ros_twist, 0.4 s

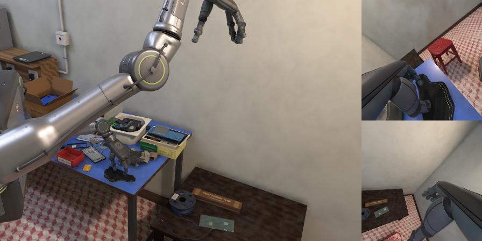R 739 33 818, 0 0 -100, 100 0 0, 114, tips 18 -13 147, 25 124 148, 5 125 149, -15 125 145, -33 123 122. L 484 441 34, 0 1 -100, -67 74 1, 28, tips 18 -24 148, 18 -88 149, 7 -52 89, -12 -48 79, -25 -47 71. Camera 302 -856 1054, 31 82 -48, 94 -32 7

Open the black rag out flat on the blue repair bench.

right_twist: {linear: {x: 0.000, y: 0.000, z: 0.000}, angular: {x: 0.00, y: 0.00, z: 0.00}}
right_gripper: {position: 0.114}
right_thumb: {thumb_x: 0.000, thumb_y: 0.000, thumb_z: 0.000}
right_index: {index_x: 0.000, index_y: 0.000, index_z: 0.000}
right_middle: {middle_x: 0.000, middle_y: 0.000, middle_z: 0.000}
right_ring: {ring_x: 0.000, ring_y: 0.000, ring_z: 0.000}
right_little: {little_x: 0.000, little_y: 0.000, little_z: 0.000}
left_twist: {linear: {x: 0.001, y: 0.000, z: -0.023}, angular: {x: 0.00, y: 0.00, z: 0.00}}
left_gripper: {position: 0.029}
left_thumb: {thumb_x: 0.000, thumb_y: 0.000, thumb_z: 0.000}
left_index: {index_x: 0.000, index_y: 0.000, index_z: 0.000}
left_middle: {middle_x: 0.000, middle_y: 0.000, middle_z: 0.000}
left_ring: {ring_x: 0.000, ring_y: 0.000, ring_z: 0.000}
left_little: {little_x: 0.000, little_y: 0.000, little_z: 0.000}
